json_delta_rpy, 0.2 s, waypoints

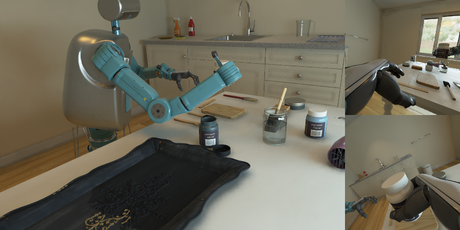R 570 -222 942, -40 84 -37, 90 43 0, 54, tips 15 11 126, 21 83 128, 4 78 125. L 466 79 837, 17 -83 -54, -94 2 -33, 69, tips 15 -8 126, 21 -90 126, 4 -94 125. Camera 311 -1422 1220, 4 94 -34, 100 -7 -7

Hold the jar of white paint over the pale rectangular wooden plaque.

{"right": {"position": {"x": -5.3, "y": 42.8, "z": 1.0}, "rotation": {"roll": 0.0, "pitch": 0.0, "yaw": 4.5}, "grip": 0.41, "thumb": {"thumb_x": 1.3, "thumb_y": 20.4, "thumb_z": -1.1}, "index": {"index_x": 0.0, "index_y": -6.8, "index_z": 0.2}, "middle": {"middle_x": -0.2, "middle_y": -16.8, "middle_z": -4.9}}, "left": {"position": {"x": 37.3, "y": -5.1, "z": 32.4}, "rotation": {"roll": 7.1, "pitch": -0.4, "yaw": -4.3}, "grip": 0.84, "thumb": {"thumb_x": 0.1, "thumb_y": 10.1, "thumb_z": -1.8}, "index": {"index_x": 0.0, "index_y": -5.1, "index_z": -0.6}, "middle": {"middle_x": 0.0, "middle_y": -1.3, "middle_z": 0.0}}}
